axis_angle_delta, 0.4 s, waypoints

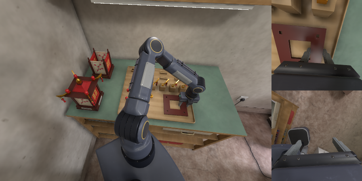R 342 -464 347, 0 0 -100, 0 -100 0, 110. L 471 240 17, 0 0 -100, 83 -55 0, 42. Base. Head 62 55. Camera 6 64 723, 27 51 -82, 88 -47 0

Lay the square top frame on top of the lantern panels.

right position: -0.1 0.1 0.1
left rotation: -0.16 0.56 0.81 0.3; gripper: 3.2
base: 0.0 0.0 -0.1
